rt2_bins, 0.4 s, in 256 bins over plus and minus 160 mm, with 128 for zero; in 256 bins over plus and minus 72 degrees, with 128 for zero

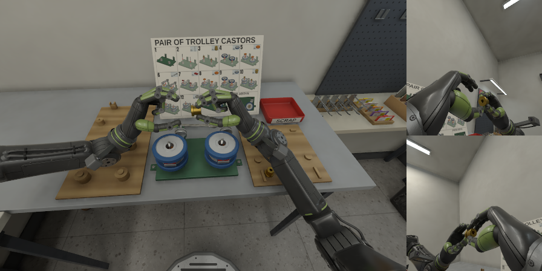R 432 6 212, -7 100 0, 50 4 87, 14, tips 15 31 124, 24 60 126, 6 62 125, -10 43 56, -22 42 51. L 428 71 213, 7 -100 1, -50 -4 -87, 44, tips 15 -17 124, 23 -76 125, 6 -76 125, -10 -40 66, -21 -39 60. Base. Head 0 48. Camera 101 1 489, 67 0 -75, 0 -100 0

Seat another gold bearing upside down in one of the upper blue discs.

0 128 128 128 128 128 128 255 128 128 128 128 128 128 128 128 128 128 128 128 128 128 128 130 118 127 124 128 127 139 128 128 128 128 128 128 128 128 128 128 128 128 128 128 128 128 128 128 128 128
